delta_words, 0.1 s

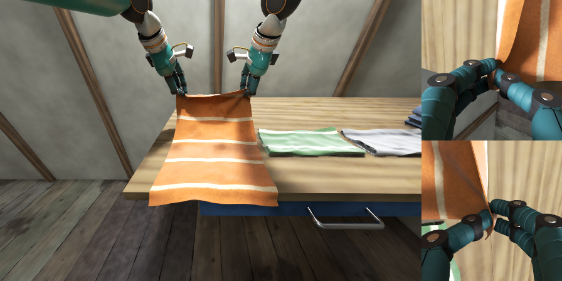R 119 109 482, -4 85 53, -1 -53 85, 0, tips 0 -5 143, 12 6 145, -12 8 145. L -99 108 487, 21 83 52, 0 53 -85, 0, tips 0 6 146, 12 -2 147, -12 -6 147. Base. Head 0 32. Camera 1066, 0 53 85, 100 0 0

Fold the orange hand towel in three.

R down 6 away 6 tipaway 1t500507496i500494497m500494497 L left 1 down 6 away 5 tipaway 1t500485492i500510494m500511494 B500500500 E500500
